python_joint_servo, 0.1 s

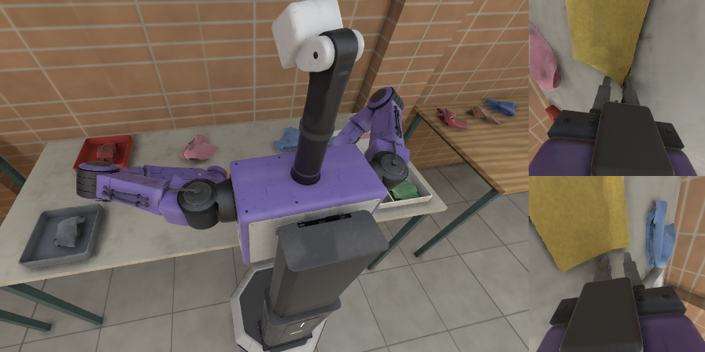R joints 105 33 32 135 -141 -87 69, 421 -161 829, 72 -2 -69, 69 -2 72, 26. L joints 95 66 48 141 -129 -82 25, 383 228 829, 49 8 -87, -87 5 -49, 24. Torso joints 755. Base. Camera -283 189 1667, 63 -17 -76, -23 -97 3
right.servo_j([1.828, 0.571, 0.563, 2.363, -2.455, -1.525, 1.209])
right.gripper.move(0.026)
left.servo_j([1.653, 1.157, 0.831, 2.465, -2.254, -1.425, 0.444])
left.gripper.move(0.024)
torso.move(0.755)
base.move(0.000, 0.000, 0.000)

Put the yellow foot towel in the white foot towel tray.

right.servo_j([1.886, 0.618, 0.519, 2.403, -2.470, -1.477, 1.171])
right.gripper.move(0.030)
left.servo_j([1.727, 1.228, 0.834, 2.462, -2.089, -1.373, 0.282])
